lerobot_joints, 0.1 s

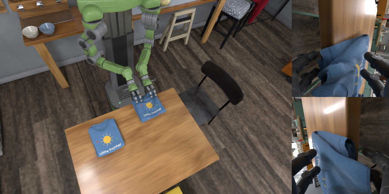R joints -41 -40 34 99 -30 -60 -107, 459 -54 9, 86 0 -51, -51 0 -86, 82, tips 19 -50 147, 18 48 147, -18 49 147, -18 -48 147. L joints -38 -42 33 101 -30 -57 -110, 460 73 9, 86 0 -50, 50 0 86, 83, tips 19 51 147, 18 -48 147, -18 -48 147, -18 48 147. Torso joints 631. Base. Camera 1042 -340 1205, -43 26 -86, 43 90 6
{"right_j1.pos": -41.1, "right_j2.pos": -40.1, "right_j3.pos": 33.8, "right_j4.pos": 99.2, "right_j5.pos": -30.0, "right_j6.pos": -60.0, "right_j7.pos": -107.2, "right_grip.pos": 65, "right_thumb_x.pos": 18.8, "right_thumb_y.pos": -50.4, "right_thumb_z.pos": 146.8, "right_index_x.pos": 18.4, "right_index_y.pos": 47.9, "right_index_z.pos": 147.1, "right_middle_x.pos": -18.4, "right_middle_y.pos": 48.6, "right_middle_z.pos": 147.3, "right_ring_x.pos": -18.4, "right_ring_y.pos": -47.7, "right_ring_z.pos": 147.0, "left_j1.pos": -37.7, "left_j2.pos": -41.5, "left_j3.pos": 32.9, "left_j4.pos": 100.8, "left_j5.pos": -30.1, "left_j6.pos": -56.6, "left_j7.pos": -109.9, "left_grip.pos": 66, "left_thumb_x.pos": 18.5, "left_thumb_y.pos": 50.6, "left_thumb_z.pos": 146.9, "left_index_x.pos": 18.4, "left_index_y.pos": -48.5, "left_index_z.pos": 147.4, "left_middle_x.pos": -18.4, "left_middle_y.pos": -47.7, "left_middle_z.pos": 147.2, "left_ring_x.pos": -18.4, "left_ring_y.pos": 47.7, "left_ring_z.pos": 147.1, "t1.pos": 631.4, "forward.pos": 0.0, "left.pos": 0.0, "turn_left.pos": 0.0}

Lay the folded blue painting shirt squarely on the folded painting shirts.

{"right_j1.pos": -40.7, "right_j2.pos": -40.1, "right_j3.pos": 34.6, "right_j4.pos": 99.1, "right_j5.pos": -27.6, "right_j6.pos": -61.1, "right_j7.pos": -108.7, "right_grip.pos": 65, "right_thumb_x.pos": 18.3, "right_thumb_y.pos": -50.3, "right_thumb_z.pos": 146.7, "right_index_x.pos": 18.4, "right_index_y.pos": 45.9, "right_index_z.pos": 146.5, "right_middle_x.pos": -18.4, "right_middle_y.pos": 46.1, "right_middle_z.pos": 146.7, "right_ring_x.pos": -18.4, "right_ring_y.pos": -45.2, "right_ring_z.pos": 146.4, "left_j1.pos": -37.1, "left_j2.pos": -41.8, "left_j3.pos": 34.1, "left_j4.pos": 100.8, "left_j5.pos": -26.9, "left_j6.pos": -58.2, "left_j7.pos": -112.0, "left_grip.pos": 65, "left_thumb_x.pos": 18.5, "left_thumb_y.pos": 50.5, "left_thumb_z.pos": 146.4, "left_index_x.pos": 18.4, "left_index_y.pos": -47.4, "left_index_z.pos": 146.4, "left_middle_x.pos": -18.4, "left_middle_y.pos": -47.8, "left_middle_z.pos": 146.6, "left_ring_x.pos": -18.4, "left_ring_y.pos": 47.9, "left_ring_z.pos": 146.5, "t1.pos": 631.4, "forward.pos": -0.1, "left.pos": 0.0, "turn_left.pos": 0.0}
